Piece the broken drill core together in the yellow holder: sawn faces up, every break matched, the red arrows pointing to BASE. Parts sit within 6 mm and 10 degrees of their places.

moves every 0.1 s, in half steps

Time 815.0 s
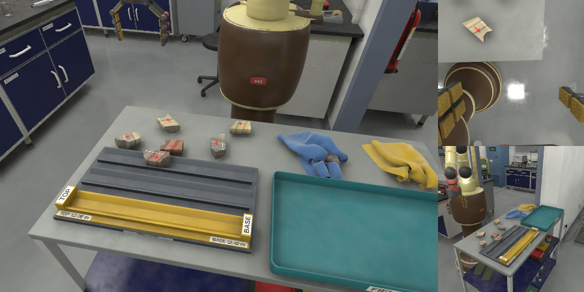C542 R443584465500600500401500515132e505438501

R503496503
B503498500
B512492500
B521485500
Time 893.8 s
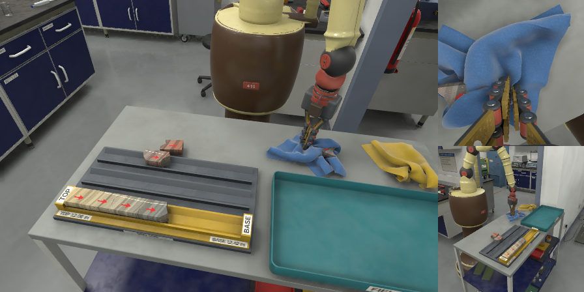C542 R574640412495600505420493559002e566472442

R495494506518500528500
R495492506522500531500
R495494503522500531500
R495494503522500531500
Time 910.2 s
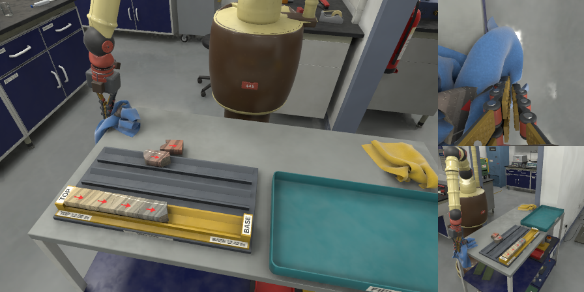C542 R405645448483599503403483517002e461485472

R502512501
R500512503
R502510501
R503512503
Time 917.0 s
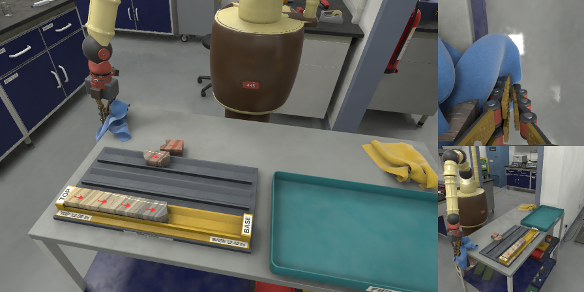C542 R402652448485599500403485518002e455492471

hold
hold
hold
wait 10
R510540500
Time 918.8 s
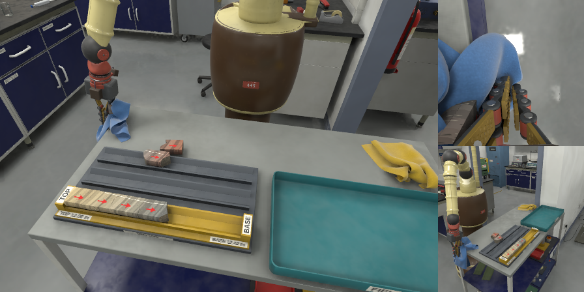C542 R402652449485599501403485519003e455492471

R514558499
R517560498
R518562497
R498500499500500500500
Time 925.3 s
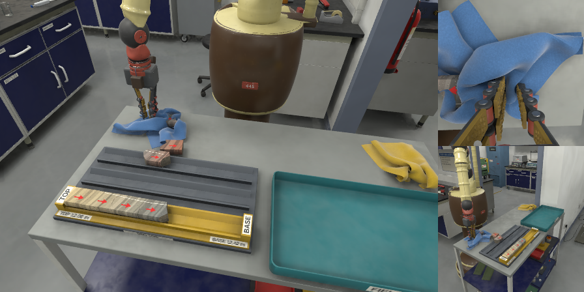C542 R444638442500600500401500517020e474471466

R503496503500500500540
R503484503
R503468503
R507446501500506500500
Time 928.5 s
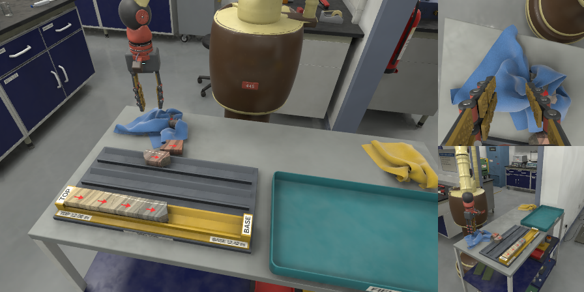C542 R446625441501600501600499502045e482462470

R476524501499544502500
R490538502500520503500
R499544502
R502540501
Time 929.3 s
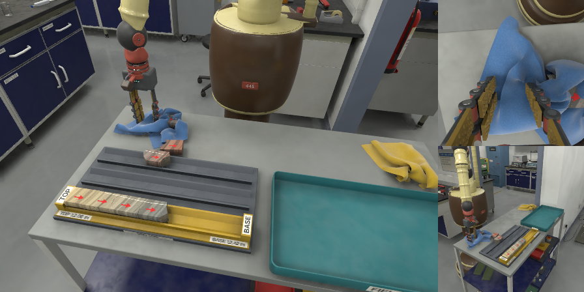C542 R443640441500600501598500481045e474474465

hold
hold
R502500501499500502460
R502500501499500502463
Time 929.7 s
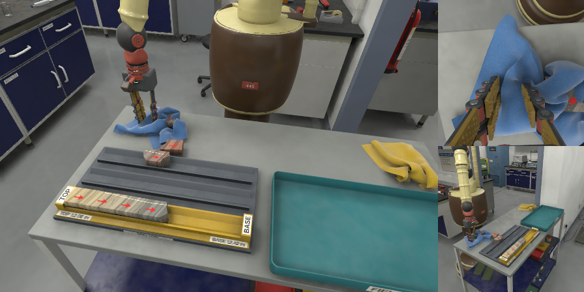C542 R443640441501600501598499481033e473474465

hold
hold
hold
hold
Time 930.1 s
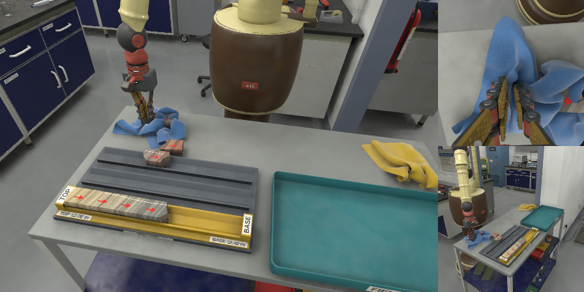C542 R443641441501600500598499480009e474474465

hold
hold
hold
hold
hold
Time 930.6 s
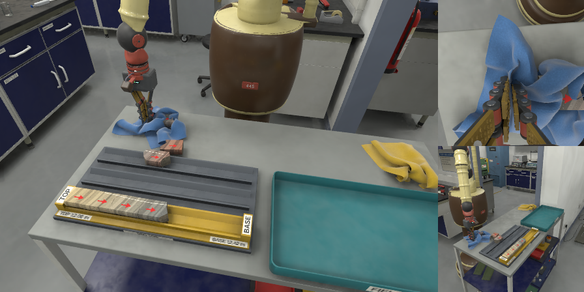C542 R442640441501600500598500480003e474474465

R506480499
R507460498
R511446496
R517446498
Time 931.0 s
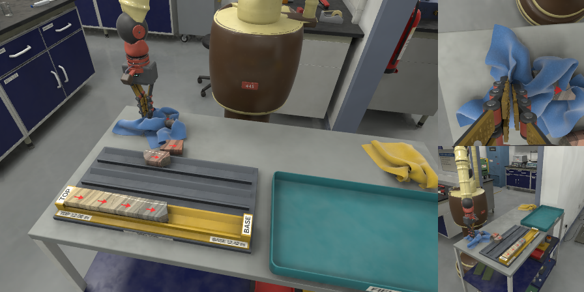C542 R444633440500600500598500481003e477469467

R528456494
R542468493
R552482491
R556490492
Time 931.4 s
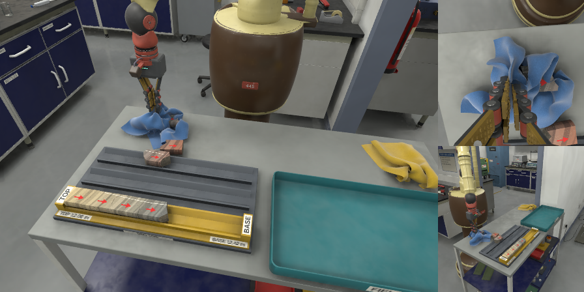C542 R452628438500600500598500481003e484463467

R556496492500498500500
R553496492500496500500
R551500495500492500500
R548502495498486499500
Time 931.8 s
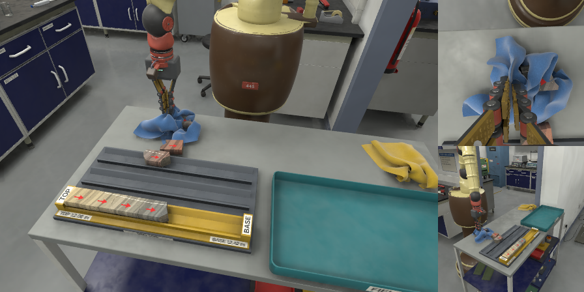C542 R463628436499600501599501485003e490461465

R547506497498480499500
R542506496498478499500
R538508498500478500500
R531506500500482500500
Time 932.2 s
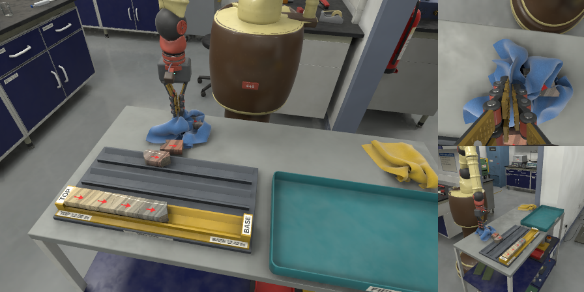C542 R470630435500600500600500498002e493461462

R520502501500488500500
R509498502
hold
hold
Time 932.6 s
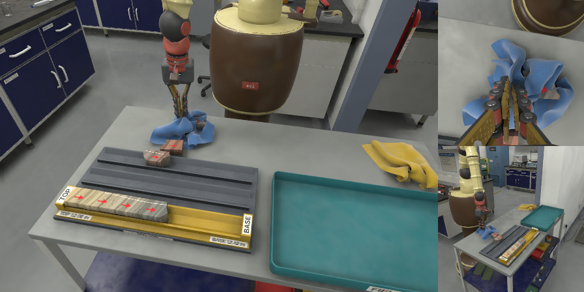C542 R473630435500600500600500504002e494462461

hold
R523498498
R545498493
R564498488500500500500
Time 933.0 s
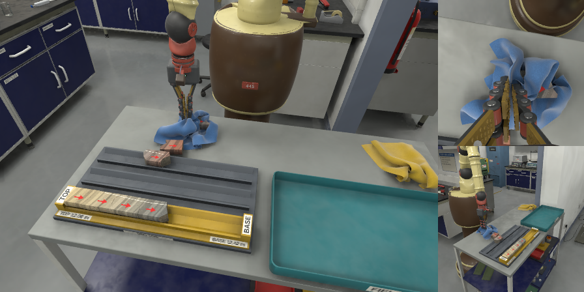C542 R478630434499600501600501503002e497461460

R571496486
R576500490
R574500491
R574500491
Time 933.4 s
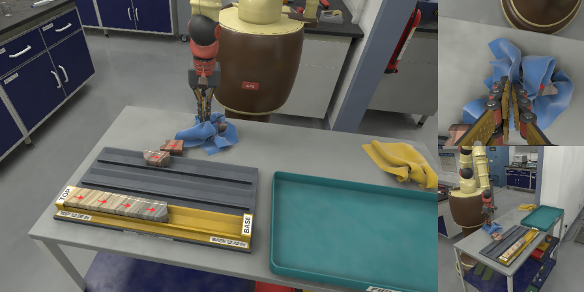C542 R494631431499600501600501503002e506461456

R576500490
R574502488500494497500
R567502485500482497500
R554500482498462499500
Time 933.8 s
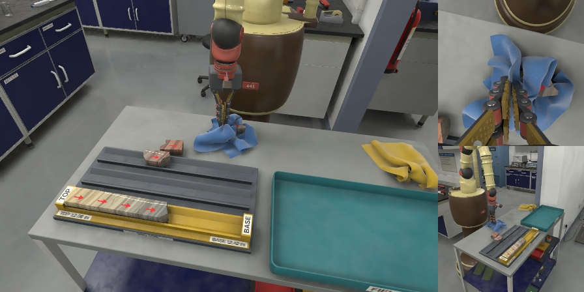C542 R508632428500600501599500512002e516461452

R539500480498442499500
R532498480501430498500
R528498479501426498500
R526498477498426499500
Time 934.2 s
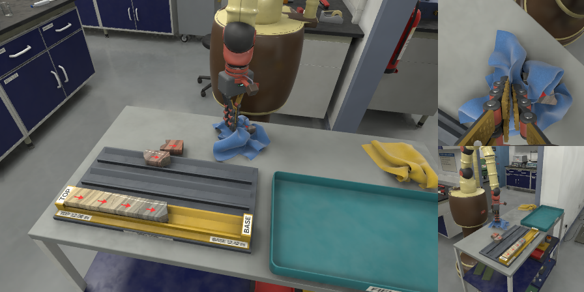C542 R515632423499600501581500559002e522461449

R526498480498426499500
R524496481500426500500
R520496482500424500500
R513498487498424499500
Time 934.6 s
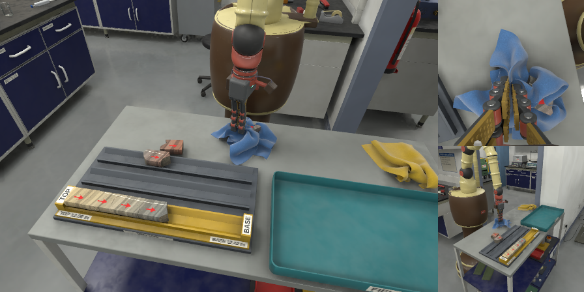C542 R520632419499600500539500592002e526462447

R505498494500426497500
R501498496501426498500
R501498496500424500500
R501498496500424500500
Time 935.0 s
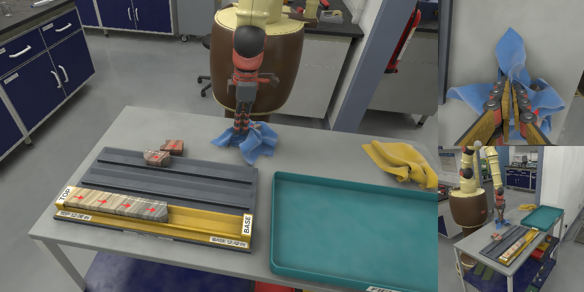C542 R521632418500600500492500600002e526462446

R500496497500424500500
R500496497500424500500
R501498498500424500500
R500498503500424500500
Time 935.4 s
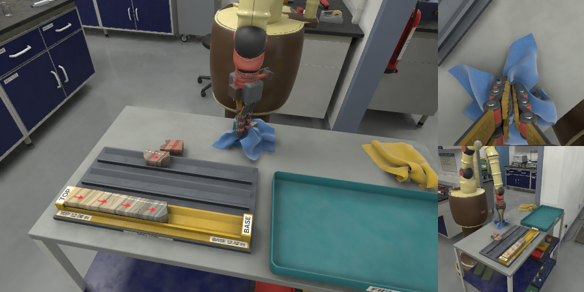C542 R521632417499600500436499577002e527462446

R496498507498424499500
R494496511498424499500
R495496512500424500500
R494498513500424500500
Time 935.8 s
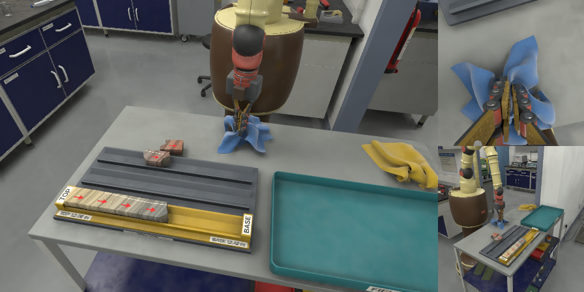C542 R521632419500600500405500532002e526462447

R496498515500424500500
R496498515500424500500
R496498515500424500500
R495498516500426500500
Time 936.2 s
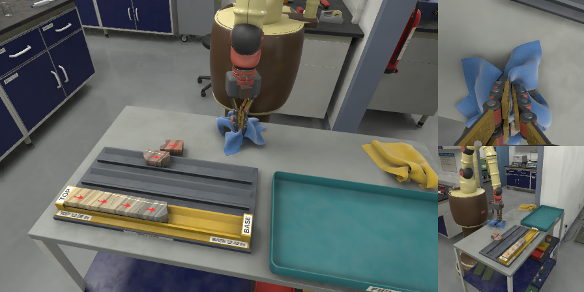C542 R520632421500600500402500478003e525462448

R494496513500426500500
R493496515499424502500
R490498515500424500500
R492498516500424500500
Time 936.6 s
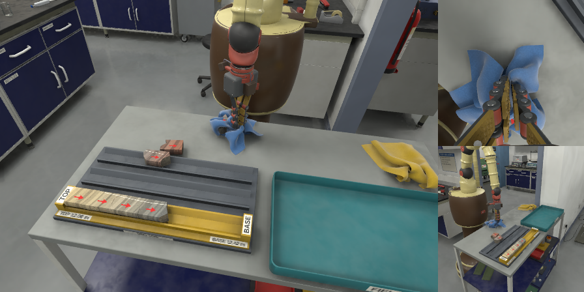C542 R518632424500600500428500431002e524461449

R492498516500424500500
R492498516500428500500
R491498514500434500500
R492498509500448500500
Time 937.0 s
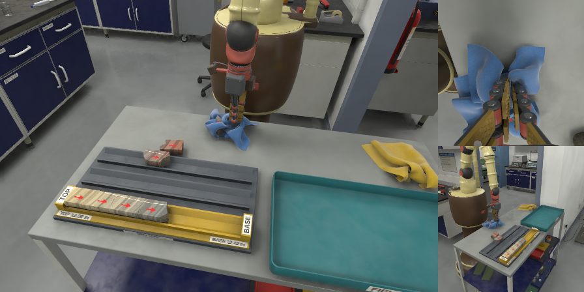C542 R517632427500600500465500406002e523461450

R494498508500464500500
R496498505500482500500
hold
R500498503498498499500
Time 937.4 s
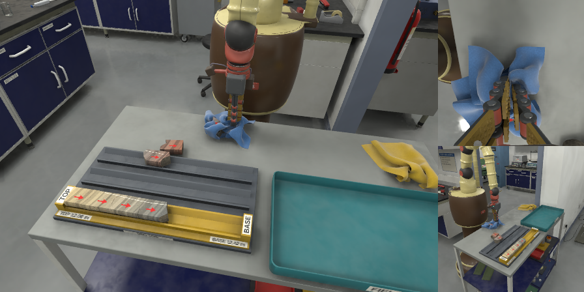C542 R516632427500600500481501402002e522461451

Re499500489
R499498502
hold
hold
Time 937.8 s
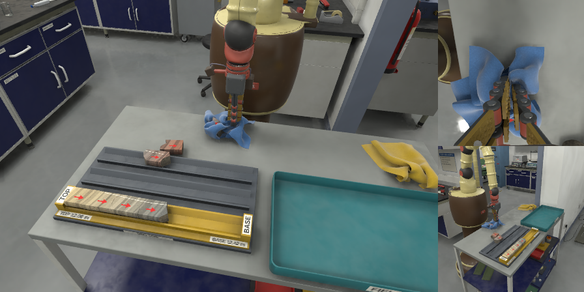C542 R516632427501600500481500402002e522461450

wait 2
R500498503500502500500
R499494502500510500500
R499492502500522500500
R499488502500538500500
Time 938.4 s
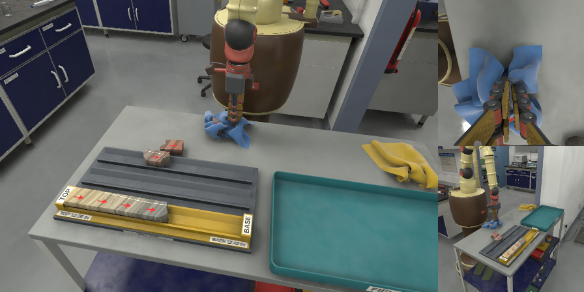C542 R516631427501600500474500404002e522460451

R500484503500550500500
R500480503500558500500
R500480503500560500500
R499482502500562500500
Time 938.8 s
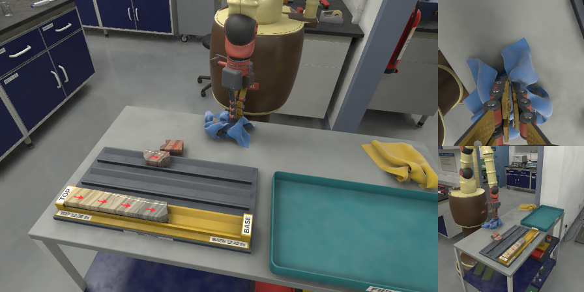C542 R516628428501600500438500421002e523457453

R499484502500562500500
R494484501500562500500
R489486501500562500500
R484486500500564500500
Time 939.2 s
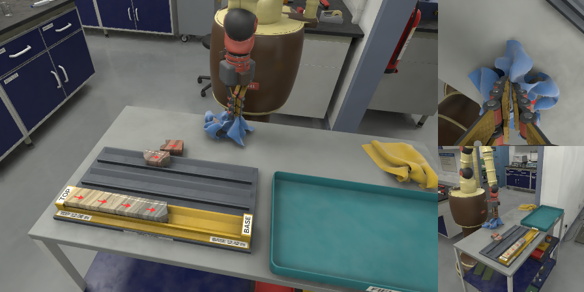C542 R515625427500600499410500456002e522455454

R482488500500564500500
R482488500500562500500
R480488502500562500500
R480488502500562500500
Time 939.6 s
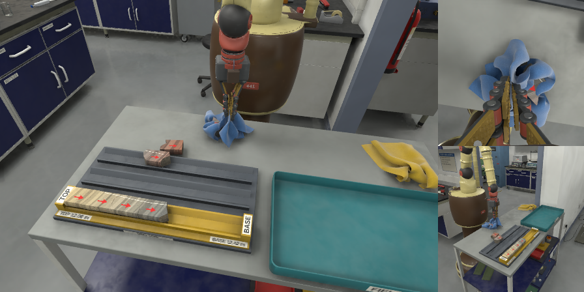C542 R512623427500600500400500501002e520454456

R482488503500562500500
R483490502500558500500
R483490502500554500500
R486492501500542500500
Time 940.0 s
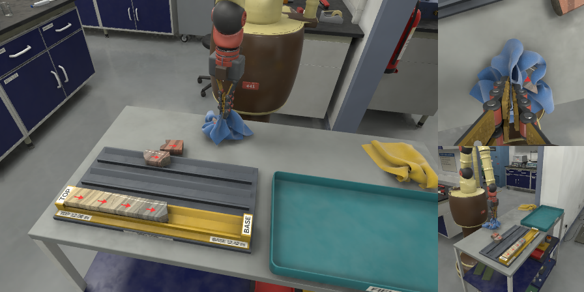C542 R508622427500600500409500542002e518453457

R492494501502528501500
R496496502502514501500
hold
hold
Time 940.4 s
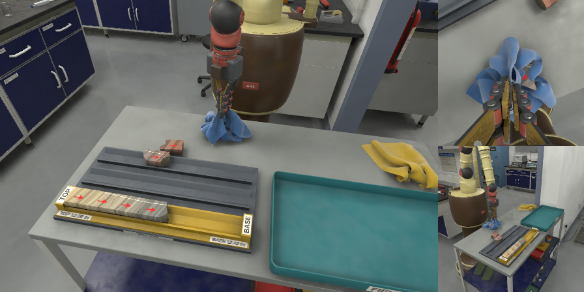C542 R507621427500600500416500554002e518452457

hold
hold
R499498502
R497498503
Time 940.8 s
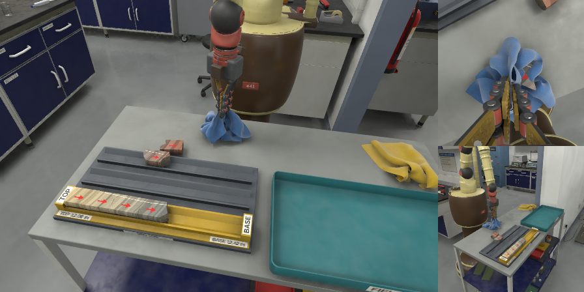C542 R507621427500600500416500554002e518453457

hold
hold
hold
R487496510
